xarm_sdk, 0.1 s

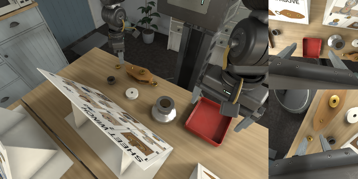R 470 -103 83, 0 0 -100, 62 78 0, 42. L 525 372 192, 0 0 -100, 0 -100 0, 110. Base. Camera 795 387 546, -39 -50 -78, -73 68 -8
right.set_servo_cartesian([470.3, -103.4, 83.0, 179.9, 0.0, 141.7])
right.set_gripper_position(327)
left.set_servo_cartesian([524.6, 371.6, 192.4, 180.0, 0.0, 0.0])
left.set_gripper_position(850)
base.move(0.0, 0.0, 0.0)

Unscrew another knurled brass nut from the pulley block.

right.set_servo_cartesian([468.6, -90.6, 82.7, 179.9, -0.1, 131.4])
left.set_servo_cartesian([524.5, 371.8, 192.5, 180.0, 0.0, 0.0])
